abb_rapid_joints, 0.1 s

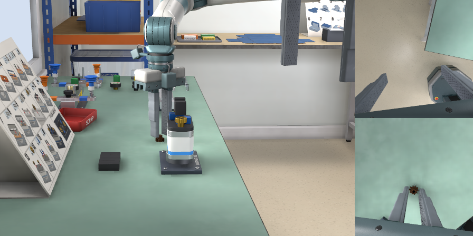R joints 83 45 -100 102 -98 76 -48, 598 -261 27, 0 0 -100, -96 -28 0, 24. L joints 89 52 -64 90 89 -115 37, 622 402 307, 0 0 -100, 0 -100 0, 128. Torso joints 679. Base. Camera 1125 1062 439, -39 -89 -26, -92 40 1
T_ROB_R: MoveAbsJ [83.5,45.0,-100.3,101.7,-98.0,76.3,-48.1], vmax, fine, tool0;
T_ROB_R: g_MoveTo 24.1;
T_ROB_L: MoveAbsJ [89.1,52.3,-63.8,89.9,89.3,-115.4,37.3], vmax, fine, tool0;
T_ROB_L: g_MoveTo 128.0;
Set_torso [679.3];
Set_base [0.0,0.0,0.0];

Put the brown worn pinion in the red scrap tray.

T_ROB_R: MoveAbsJ [83.1,45.0,-100.4,101.6,-98.4,75.9,-48.0], vmax, fine, tool0;
